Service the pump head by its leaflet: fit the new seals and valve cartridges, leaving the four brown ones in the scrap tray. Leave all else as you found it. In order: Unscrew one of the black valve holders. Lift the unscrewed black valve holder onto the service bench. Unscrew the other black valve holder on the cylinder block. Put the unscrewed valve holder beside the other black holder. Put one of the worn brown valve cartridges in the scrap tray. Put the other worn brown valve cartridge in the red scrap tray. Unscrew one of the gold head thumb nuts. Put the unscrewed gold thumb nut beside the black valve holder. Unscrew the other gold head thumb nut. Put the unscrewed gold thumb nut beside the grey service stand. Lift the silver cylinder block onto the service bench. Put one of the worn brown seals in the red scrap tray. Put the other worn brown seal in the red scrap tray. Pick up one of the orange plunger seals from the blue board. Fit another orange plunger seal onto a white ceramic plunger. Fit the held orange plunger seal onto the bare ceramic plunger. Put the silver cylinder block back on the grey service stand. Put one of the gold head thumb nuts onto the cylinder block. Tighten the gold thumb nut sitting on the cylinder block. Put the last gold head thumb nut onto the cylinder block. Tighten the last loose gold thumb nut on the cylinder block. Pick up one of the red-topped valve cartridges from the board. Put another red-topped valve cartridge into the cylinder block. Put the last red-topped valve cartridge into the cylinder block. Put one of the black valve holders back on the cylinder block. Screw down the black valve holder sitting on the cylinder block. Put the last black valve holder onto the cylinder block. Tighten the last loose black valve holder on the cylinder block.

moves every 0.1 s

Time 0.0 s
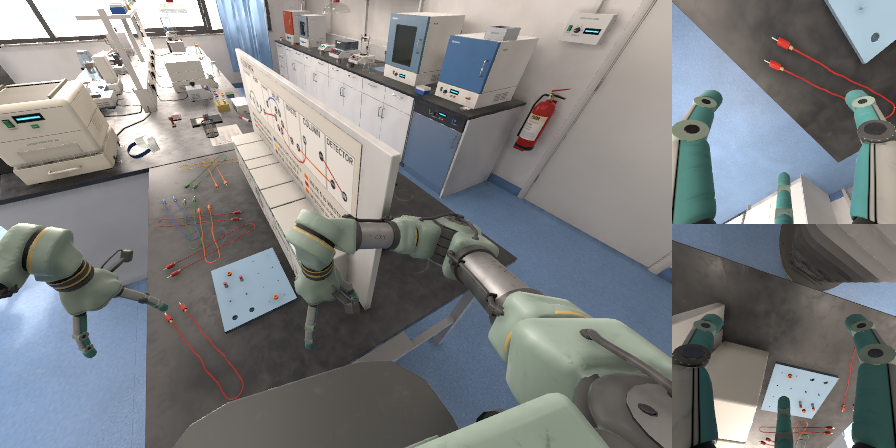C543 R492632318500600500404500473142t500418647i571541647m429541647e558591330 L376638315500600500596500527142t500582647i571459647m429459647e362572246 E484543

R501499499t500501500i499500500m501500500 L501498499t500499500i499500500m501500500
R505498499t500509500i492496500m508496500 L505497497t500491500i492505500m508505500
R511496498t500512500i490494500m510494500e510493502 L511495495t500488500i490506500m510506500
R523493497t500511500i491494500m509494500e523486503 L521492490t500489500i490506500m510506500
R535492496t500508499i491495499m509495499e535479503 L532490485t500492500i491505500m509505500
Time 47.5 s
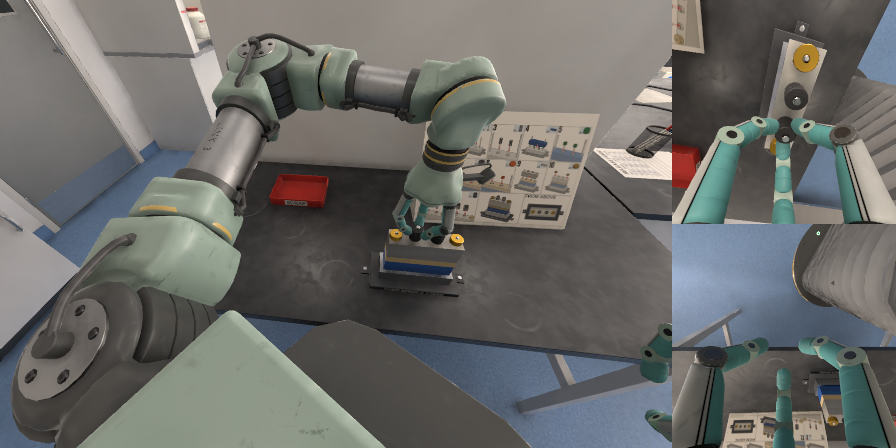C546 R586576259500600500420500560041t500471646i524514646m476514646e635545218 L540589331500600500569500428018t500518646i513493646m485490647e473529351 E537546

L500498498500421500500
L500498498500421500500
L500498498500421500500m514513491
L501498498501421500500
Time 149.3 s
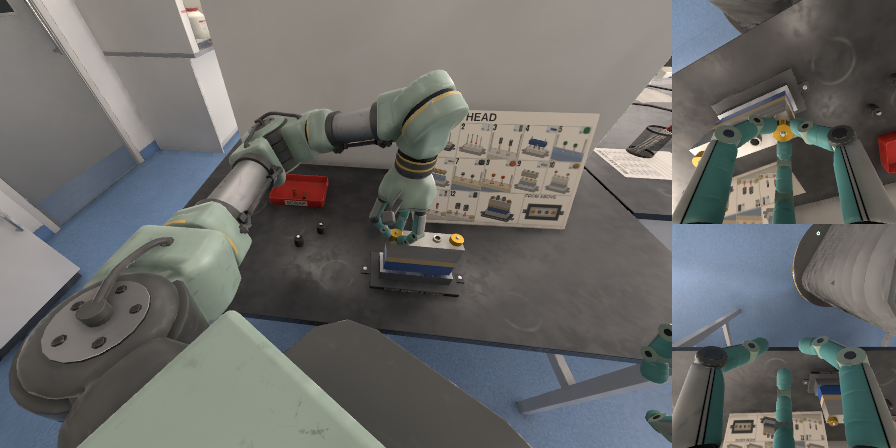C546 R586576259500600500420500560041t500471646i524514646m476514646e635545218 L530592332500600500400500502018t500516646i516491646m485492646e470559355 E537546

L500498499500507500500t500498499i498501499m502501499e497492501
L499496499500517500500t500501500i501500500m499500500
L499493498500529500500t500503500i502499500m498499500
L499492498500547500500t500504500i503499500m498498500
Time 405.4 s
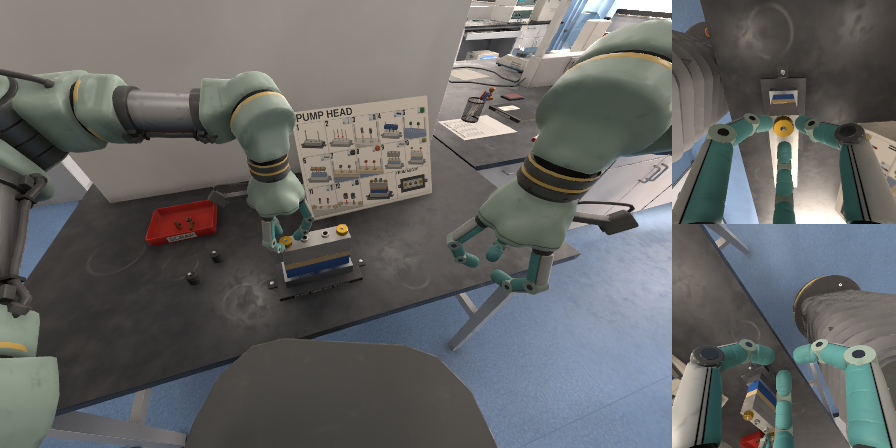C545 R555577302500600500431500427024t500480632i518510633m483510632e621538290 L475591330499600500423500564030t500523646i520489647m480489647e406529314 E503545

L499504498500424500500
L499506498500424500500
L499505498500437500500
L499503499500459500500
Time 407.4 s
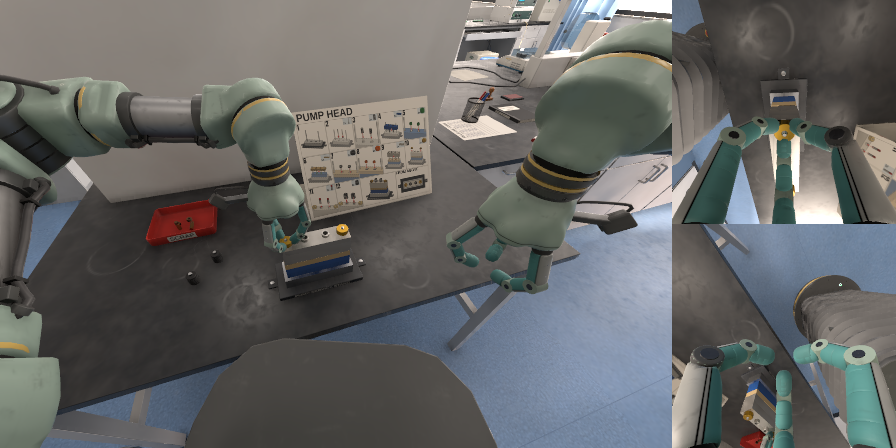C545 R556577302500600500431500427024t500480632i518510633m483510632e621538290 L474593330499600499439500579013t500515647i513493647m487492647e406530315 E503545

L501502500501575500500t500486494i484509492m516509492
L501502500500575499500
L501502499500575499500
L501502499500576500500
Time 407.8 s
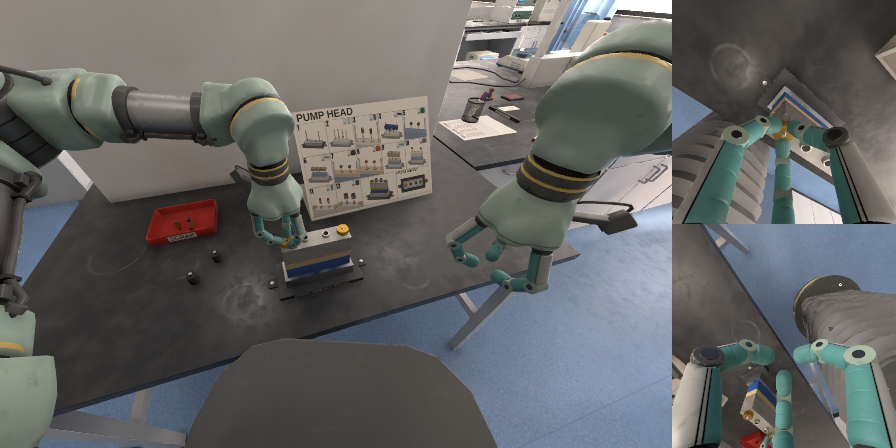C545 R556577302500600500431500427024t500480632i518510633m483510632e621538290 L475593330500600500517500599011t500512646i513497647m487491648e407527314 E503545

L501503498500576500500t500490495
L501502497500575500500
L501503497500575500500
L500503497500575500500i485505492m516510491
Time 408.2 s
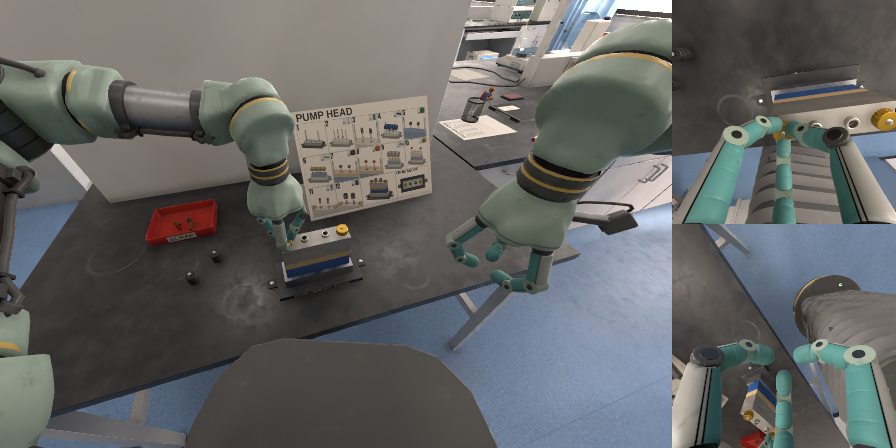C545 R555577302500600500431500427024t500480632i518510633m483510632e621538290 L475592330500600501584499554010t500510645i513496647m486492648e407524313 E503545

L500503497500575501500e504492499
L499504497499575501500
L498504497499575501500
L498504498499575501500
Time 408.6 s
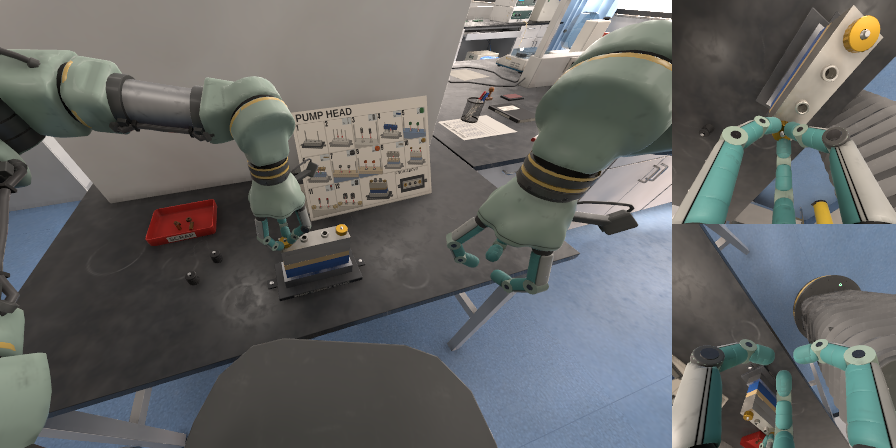C545 R555577302500600500431500427024t500480632i518510633m483510632e621538290 L475592330501600501599499484011t500509644i513495647m485491649e407521312 E503545

L497504499500575501500
L497505499500575501500
L497505499500575501500t500494498m521508490
L496505499500575501500i487509492m523506489
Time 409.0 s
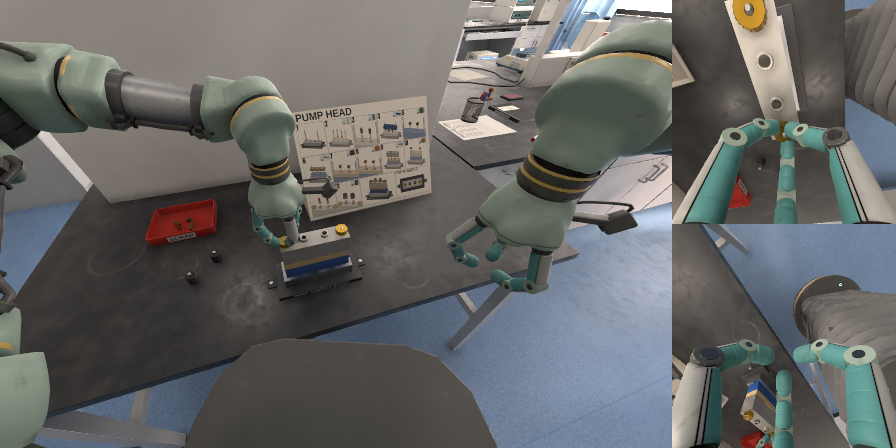C545 R555577302500600500431500427024t500480632i518510633m483510632e621538291 L475592330501600501546500411013t500510645i511492647m480495649e408520312 E503545

L496505499500575501500i488511492m525504489
L495506500500576501500t500493497i487510492m523506489
L495506500500576501500
L495506501500572501500
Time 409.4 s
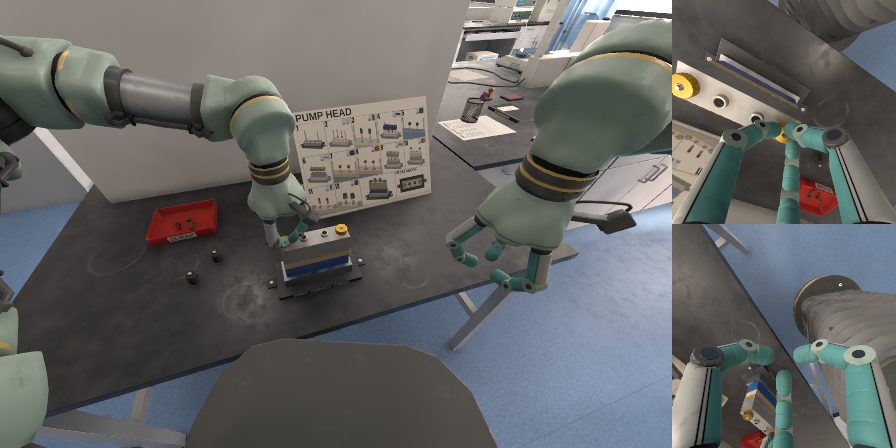C545 R555577302500600500431500427024t500480632i518510633m483510632e620538291 L475592330501600499465499406012t500509644i508492646m478502648e408518312 E503545

L496506503501552501500
L496506504501530501500
Lt500498500i496508497m515493497
hold
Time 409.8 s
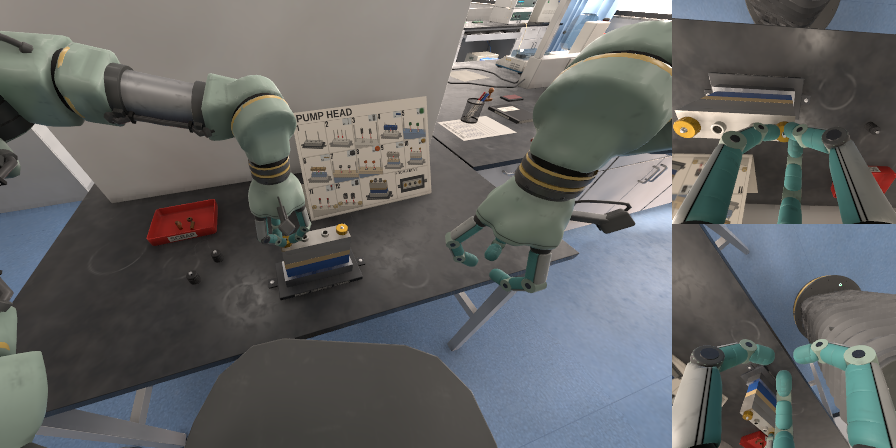C545 R555577303500600500431500427024t500480632i518510633m483510632e621538292 L475592330500600499435499424011t500509644i506489646m482506645e409517312 E503545

Lt500497499i495510496m516493496
Lt500496498i494511495m518493495
Lt500498499i494507496m514497496
Lt500506501i503502499m506493498
Lt500514503i512497501m497487501
Lt500517503i515495501m492484501
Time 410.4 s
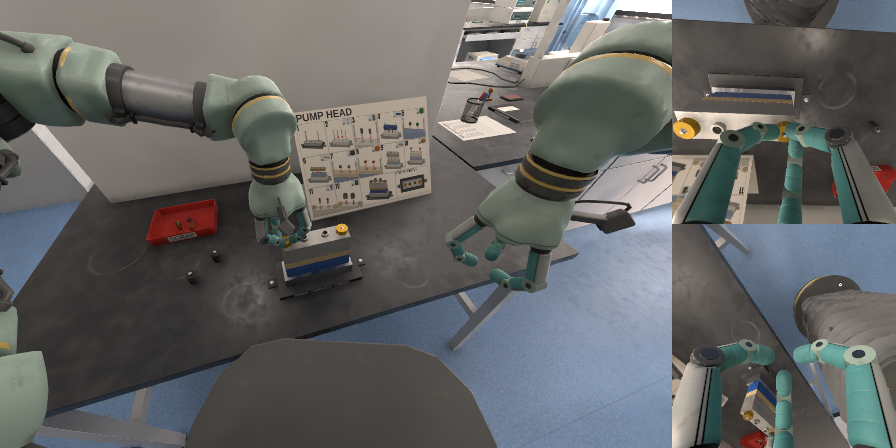C545 R555577303500600500431500427024t500480632i518510633m483510632e621538291 L475592330500600499435499424012t500510643i508490645m482507644e409517312 E503545

Lt500519504i516495502m490482503
Lt500520506i510498501m491483503
Lt500516504i504500501m499490501
Lt500502501m502496500
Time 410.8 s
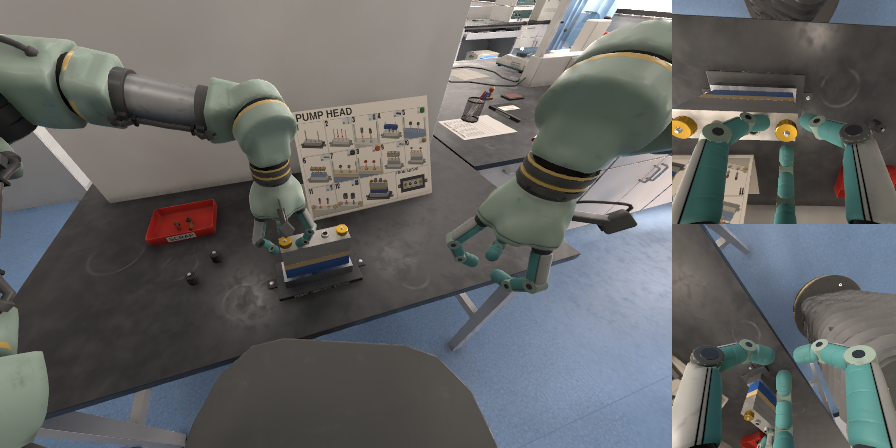C545 R555577302500600500431500427024t500480632i518510633m483510632e621538290 L475593330500600499434499425042t500531648i523486646m474487647e409518311 E503545

L498496498501498500500t500496499i500500501m503499500
L498490499500494500500t500494499m502501500
L497484498500481500500t500496499
L495480495500463500500e496489492
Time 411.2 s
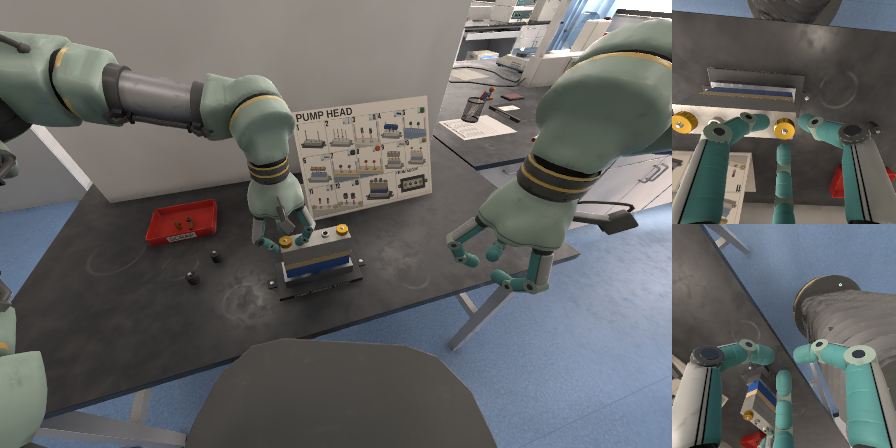C545 R555577302500600500431500427024t500480632i518510633m483510632e621538290 L475591330501600499439500421039t500527647i524486647m477486647e409517310 E503545

L490481490500447500500
L485484485500438500500
L482487482500435500500
L480489480500434500500
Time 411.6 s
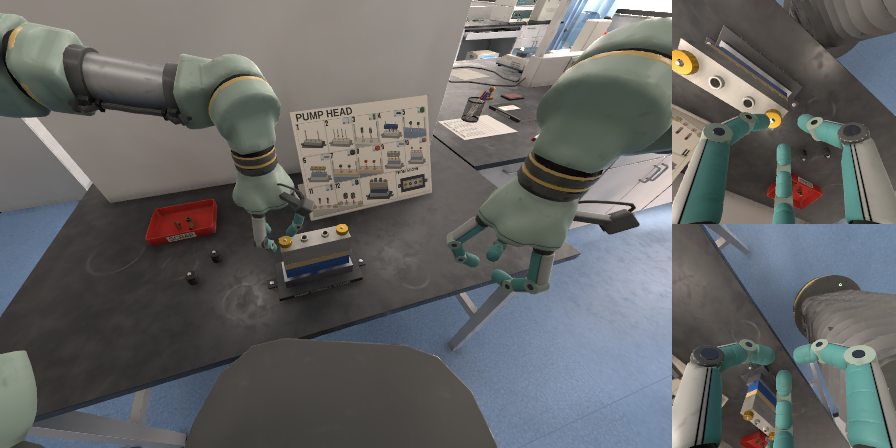C545 R555576302500600500431500427024t500480632i518510633m483510632e621538290 L471586326501600500497500400038t500527646i524486647m477486647e404514306 E503545

L480490480500433500500
L480490480500433500500
L480490480500433500500
L480490479500433500500e481498484
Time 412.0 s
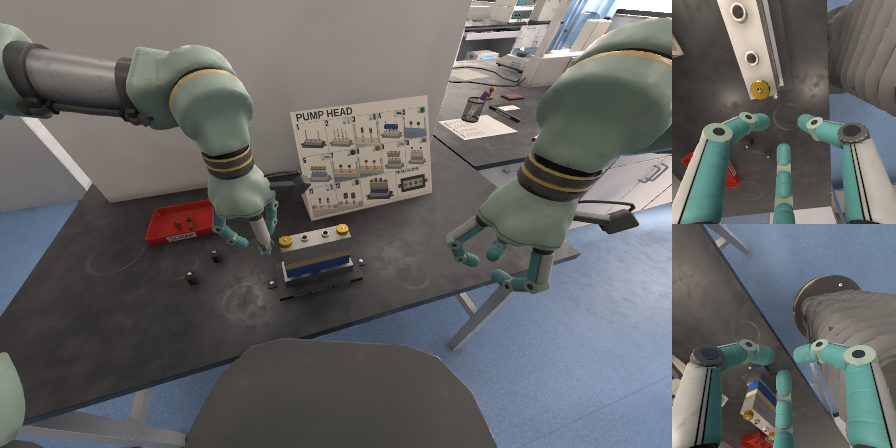C545 R555576302500600500431500427024t500480632i518510633m483510632e621538290 L464583320501600500565500424038t500527646i524486647m477486647e397514301 E503545

L481490479500433500500
L481490480499433500500
L481490481499433500500
L480490481499433500500
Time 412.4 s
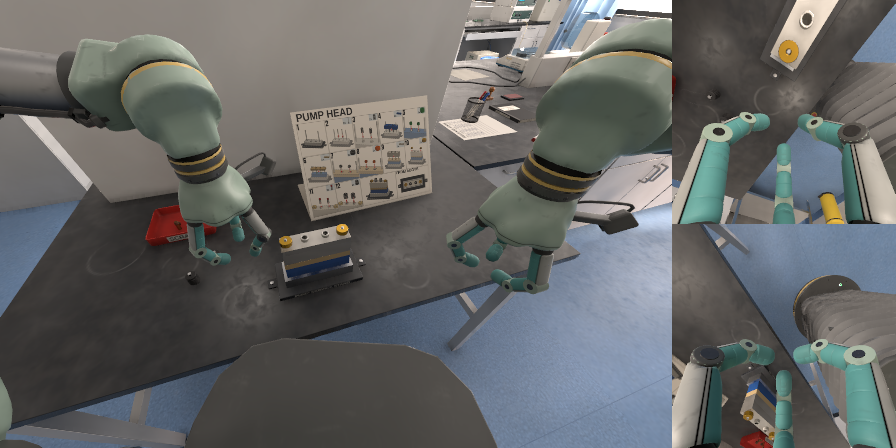C545 R555577302500600500431500427024t500480632i518510633m483510632e621538290 L458580314501600501599499488038t500527646i524486647m477486647e390514296 E503545

L480491481500434500500
L482492481500436501500e483501484
L486494485500447501500e488500487
L491496490500466501500e493499492
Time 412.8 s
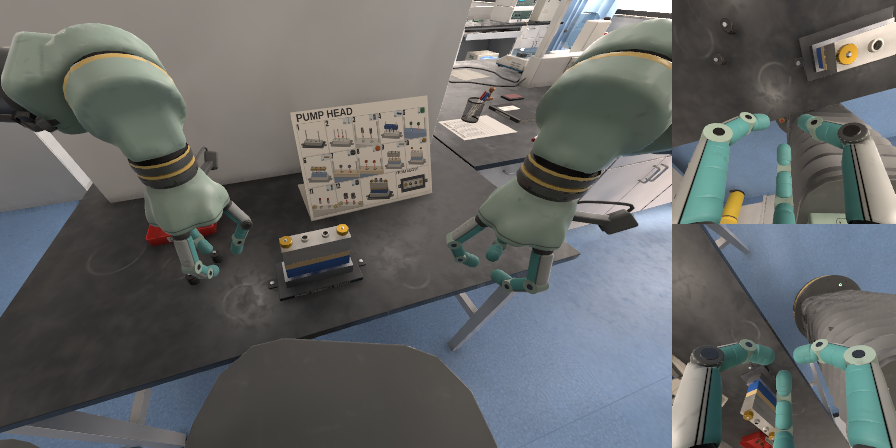C545 R556577302500600500431500427024t500480632i518510633m483510632e621538290 L453578308500600501583499556038t500527646i524486647m477486647e385514290 E503545

hold
hold
hold
hold
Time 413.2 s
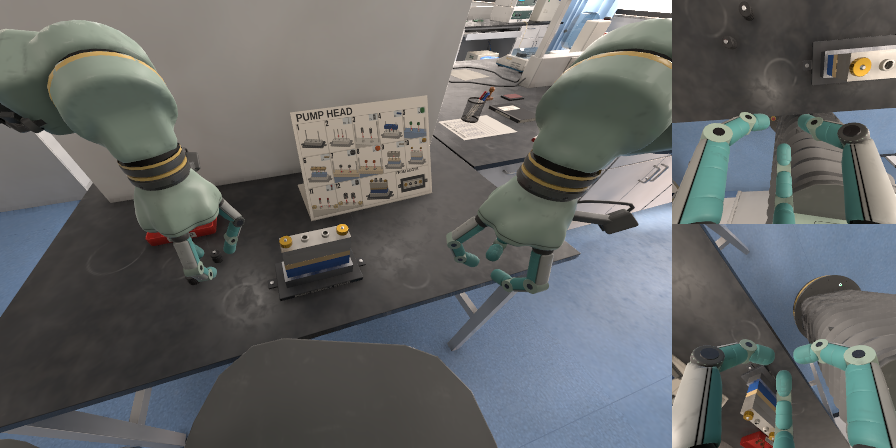C545 R556576302500600500431500427024t500480632i518510633m483510632e621538290 L451577307499600501574500567038t500527646i524486647m477486647e384514289 E503545

hold
B498504500
B495510499
B491518498
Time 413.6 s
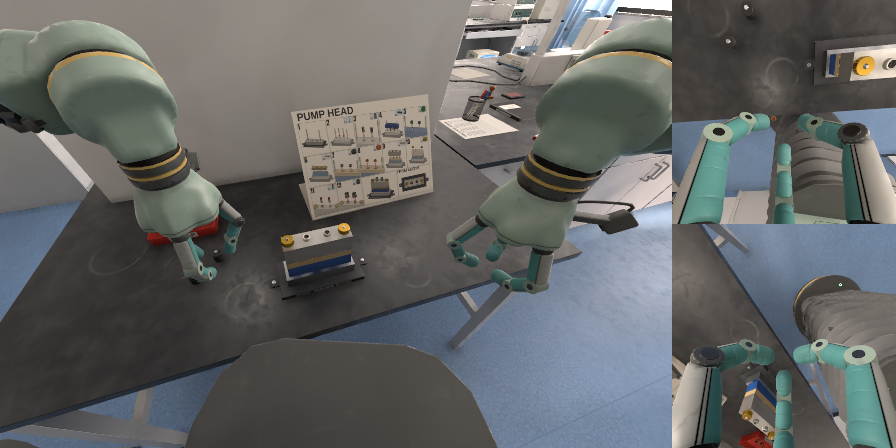C545 R555577302500600500431500427024t500480632i518510633m483510632e621538290 L451577307499600501574500567038t500527646i524486647m477486647e383514289 E503545

L497499497500500499500 B488526497
B484533497
B481540496
B478546495
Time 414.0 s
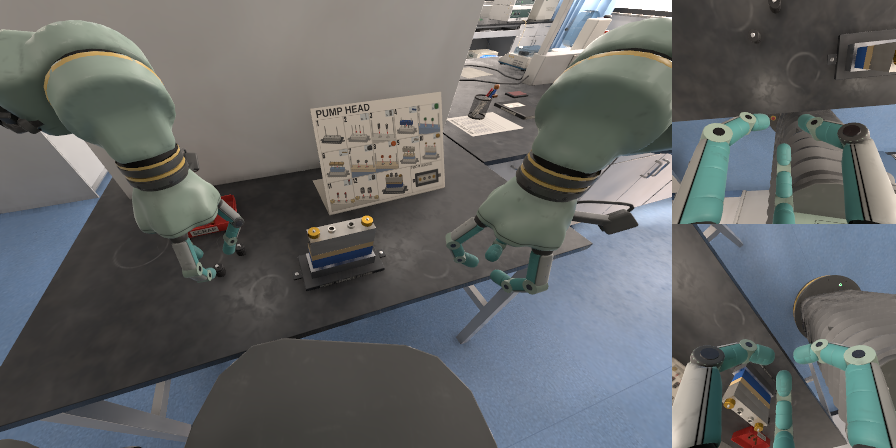C545 R555577302500600500431500427024t500480632i518510633m483510632e623538292 L451577307500600501574500567038t500527646i524486647m477486647e385514289 E503545

L499499499 B476551495
B473555495
B472559494
B470562493
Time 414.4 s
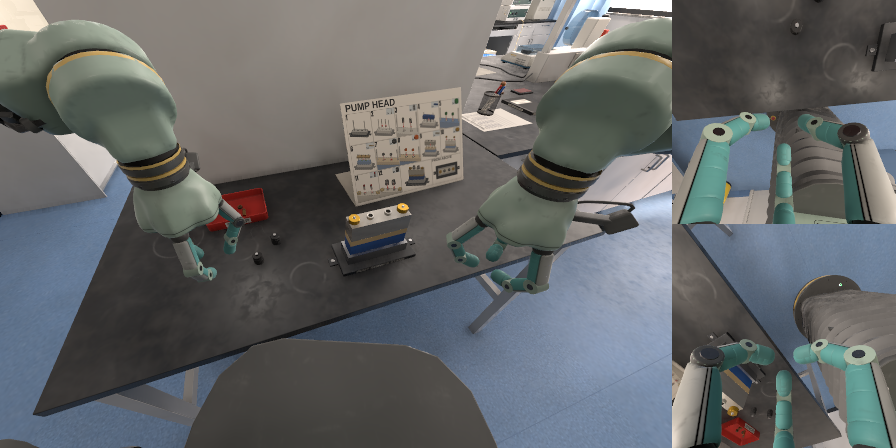C545 R555577302500600500431500427024t500480632i518510633m483510632e624538292 L451577307500600501574500567038t500527646i524486647m477486647e386514290 E503545

B469564493
B469565493
B469565493
B469565494
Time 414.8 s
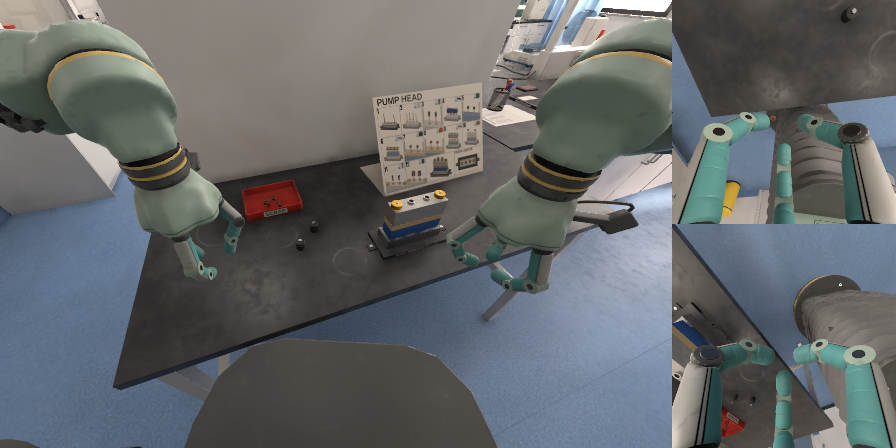C545 R556576302500600500431500427024t500480632i518510633m483510632e625538292 L451577307500600501574500567038t500527646i524486647m477486647e387514291 E503545

B470563494
B471561494
B472557494
B474553494
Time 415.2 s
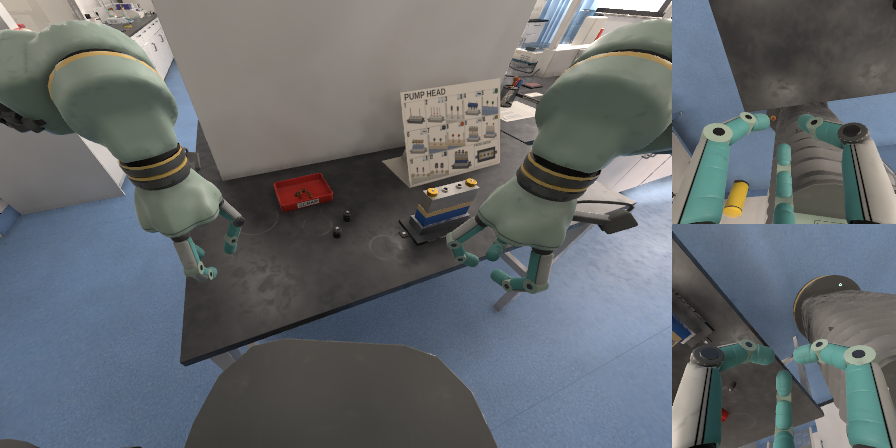C545 R556576302501600500431500427024t500480632i518510633m483510632e622538290 L452577307500600501574500567038t500527646i524486647m477486647e384514289 E503545

B477548495
B480542496
B483535496
B486529497
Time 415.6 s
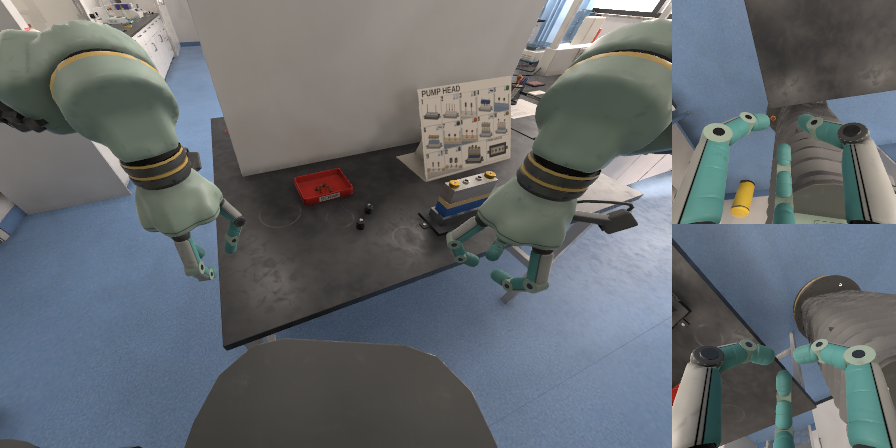C545 R556576302501600500431501427024t500480632i518510633m483510632e623538291 L452577308500600501574500567038t500527646i524486647m477486647e385514290 E503545

B489522498
B493514498
B497507499
B499504498
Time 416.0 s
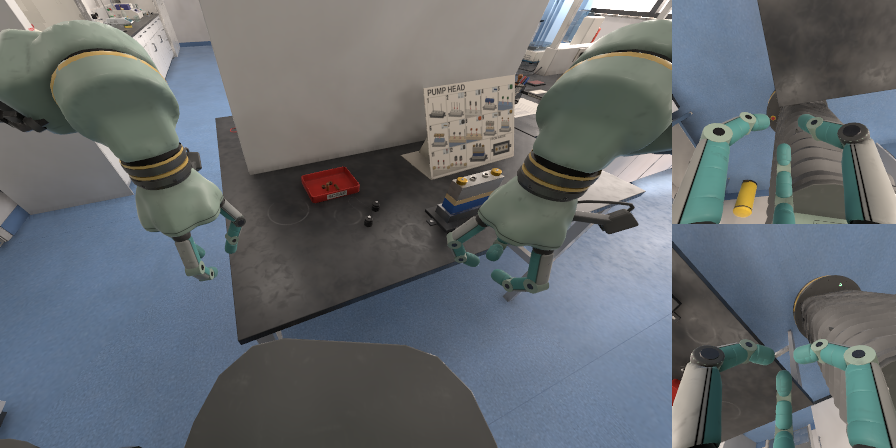C545 R556576302501600500431501427024t500480632i518510633m483510632e623538291 L452577308500600501574500567038t500527646i524486647m477486647e385514290 E503545

B499506495
B497512490
B496518485
B495524480
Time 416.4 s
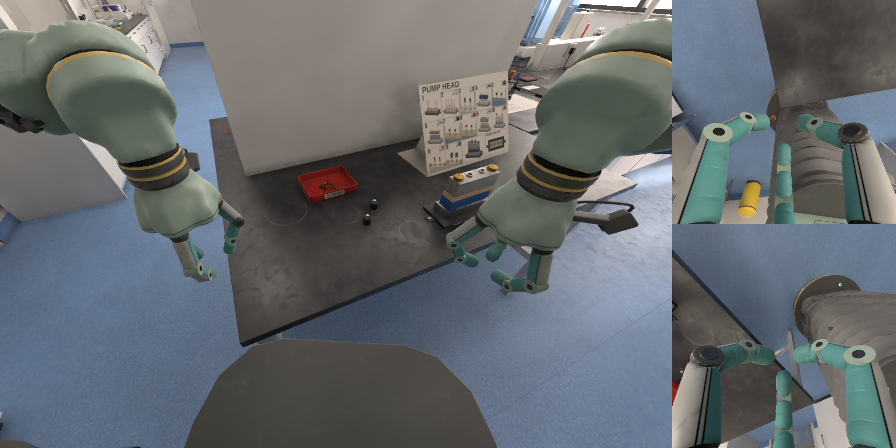C545 R555577302500600500431500427024t500480632i518510633m483510632e621538291 L451577307499600501574500567038t500527646i524486647m477486647e383514288 E503545

B494530476
B492535471
B491540467
B491545463
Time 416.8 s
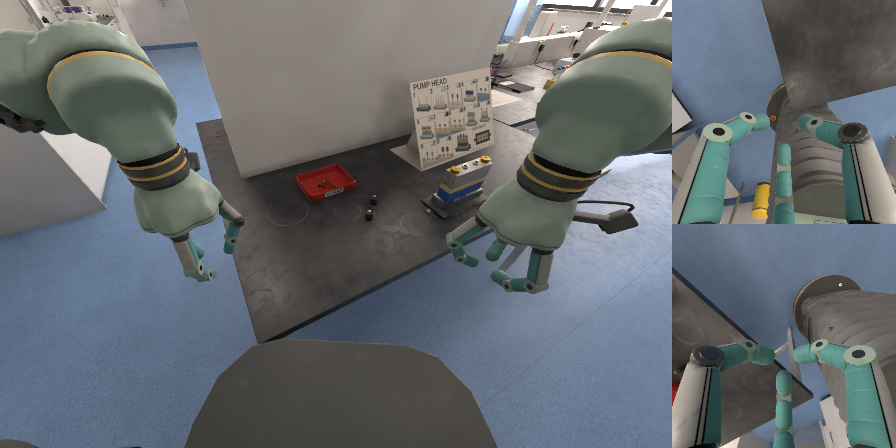C545 R555577302500600500431500427024t500480632i518510633m483510632e622538292 L451577307500600501574500567038t500527646i524486647m477486647e384514288 E503545

B490550460
B489554456
B489557453
B489561450
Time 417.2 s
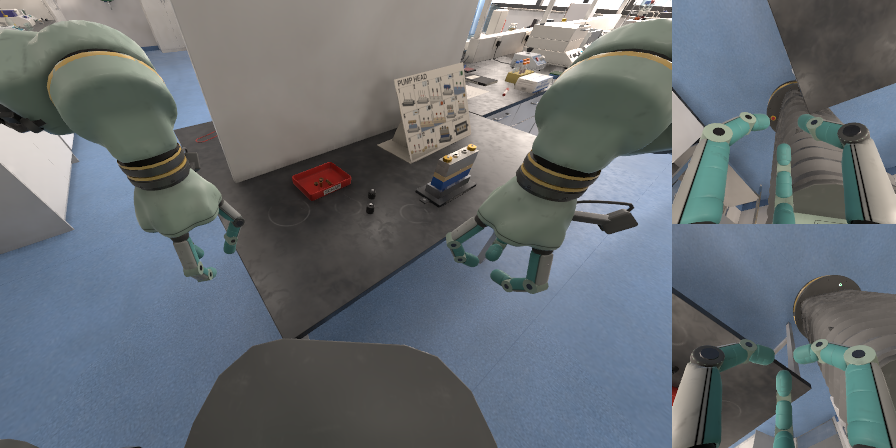C545 R555576302500600500431500427024t500480632i518510633m483510632e623538294 L451577307500600501574500567038t500527646i524486647m477486647e385514288 E503545

B488565447
B487567445
B487569443
B487572442
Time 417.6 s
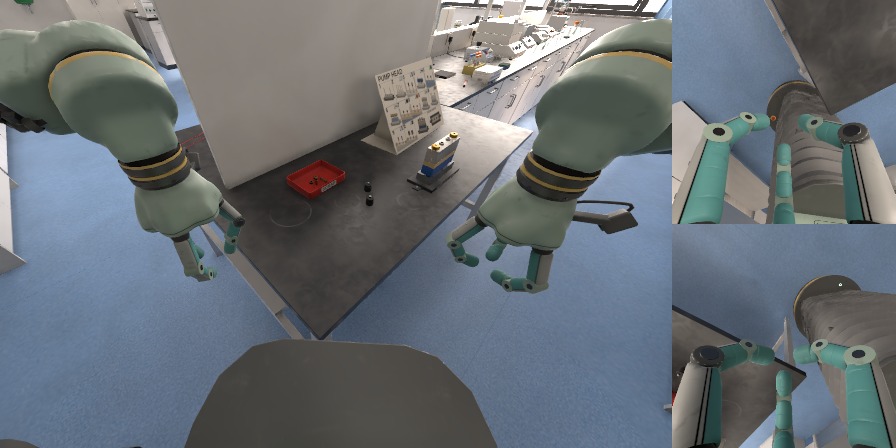C545 R555577302500600500431500427024t500480632i518510633m483510632e623538294 L451577308500600501574500567038t500527646i524486647m477486647e386514288 E503545

B486574440
B486574440
B486574439
B487574439
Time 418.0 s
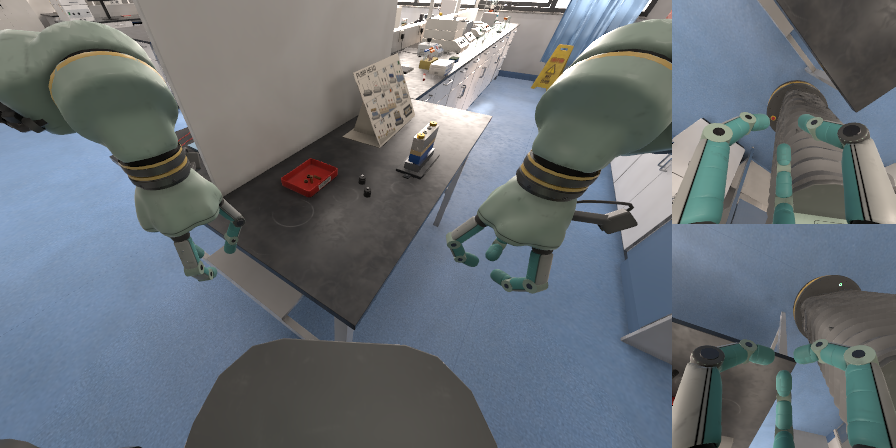C545 R556577302500600500431500427024t500480632i518510633m483510632e624538294 L451577308500600501574500567038t500527646i524486647m477486647e386514288 E503545

B487574440
B487574441
B486572441
B487570442
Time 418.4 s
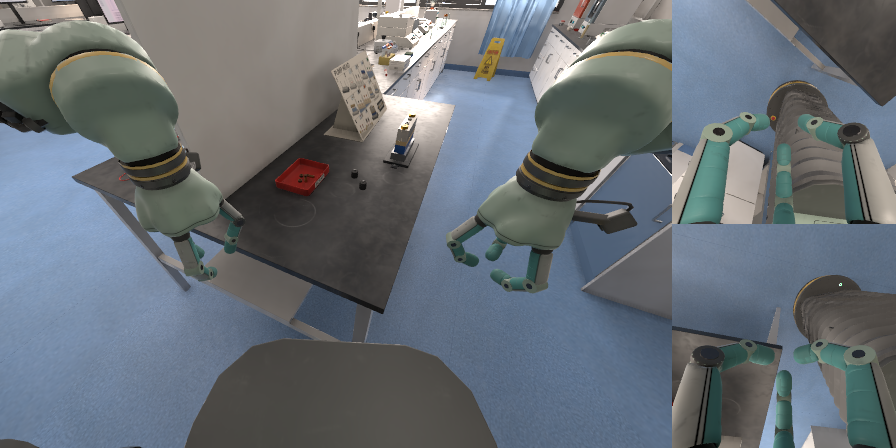C545 R556577302500600500431500427024t500480632i518510633m483510632e624538294 L452577308500600501574500567038t500527646i524486647m477486647e386514288 E503545

B487568445
B488566447
B488562449
B489558452
